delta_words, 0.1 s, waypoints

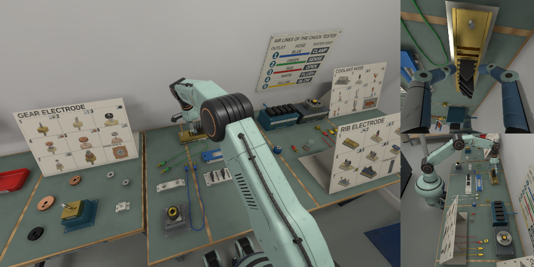R -22 577 602, 25 97 8, 12 -12 99, 102, tips 0 -32 146, 28 16 147, -98 57 127. Base. Camera 650, 0 72 69, 100 0 0

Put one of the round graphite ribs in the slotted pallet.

R right 3 up 31 near 5 tipaway 0 close 1t500501499i500500500 B500500500
